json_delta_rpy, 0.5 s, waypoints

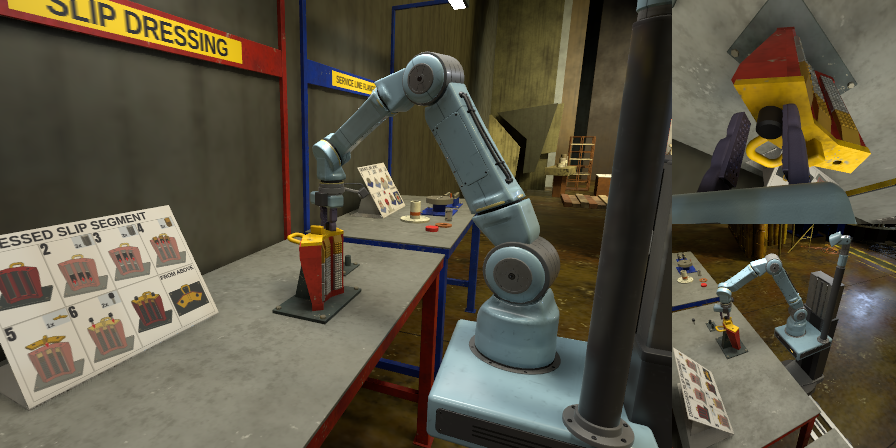R 528 -141 199, 0 0 -100, -86 51 0, 32. Base. Camera 66 818 440, 41 -88 -22, -91 -42 0

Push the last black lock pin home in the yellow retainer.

{"arm": {"position": {"x": 8.5, "y": -22.4, "z": 31.7}, "rotation": {"roll": -1.3, "pitch": 0.5, "yaw": 3.6}, "grip": 0.51}, "base": {"forward": 0.0, "left": 0.1, "turn_left": 0.0}}
